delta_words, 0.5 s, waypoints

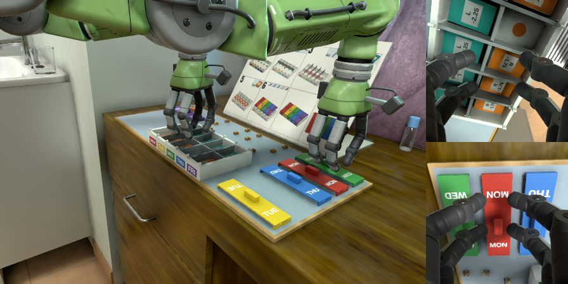R 236 240 512, 0 100 0, -80 0 -60, 20, tips 18 -18 147, 18 18 147, -18 18 146, -18 -18 146. L -38 235 633, 0 100 -1, -59 -1 -81, 42, tips 18 29 147, 18 -29 147, -18 -29 146, -18 28 147. Base. Camera 309, 2 39 92, 100 -4 0

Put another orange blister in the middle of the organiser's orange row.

R right 0 close 1t500501500i500500500m500500500r500500500 L left 2 up 7 near 1 cw 57 open 1t500499500i500500500m500500500r500500500 B500500500
